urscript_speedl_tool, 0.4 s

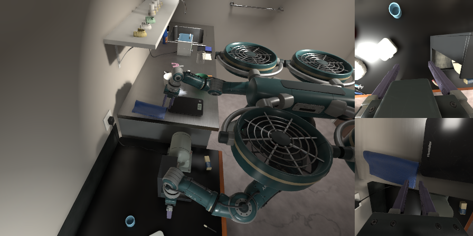R -18 711 825, -22 97 5, 97 23 -12, 26. L 24 800 296, 0 100 0, 12 0 99, 80. Camera 1694, 5 70 71, 100 -6 0

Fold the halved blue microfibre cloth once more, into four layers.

speedl(in_tool([0.003, 0.003, 0.000, -0.03, -0.01, 0.09]), a=5) # right
rq_move(171) # right
speedl(in_tool([0.000, 0.000, 0.000, 0.00, 0.00, 0.00]), a=5) # left
rq_move(0) # left
